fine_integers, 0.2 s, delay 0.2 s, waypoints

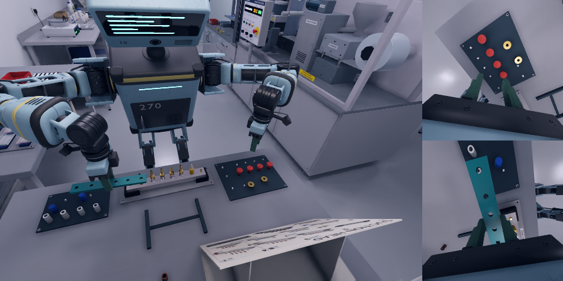R 465 -214 131, 0 0 -100, -100 7 0, 33. L 433 319 151, -1 0 -100, 71 -70 -1, 42. Base. Camera 947 -57 657, -73 27 -63, 30 95 6
46486,-21374,13052,-21454,22928,-67,3308,43259,31911,15125,-28915,-12100,108,4172,0,0,0

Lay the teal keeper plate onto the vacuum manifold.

41393,-7615,13694,-21656,22719,4,0,43248,31931,15200,-28925,-12104,99,4172,-1,-7,0
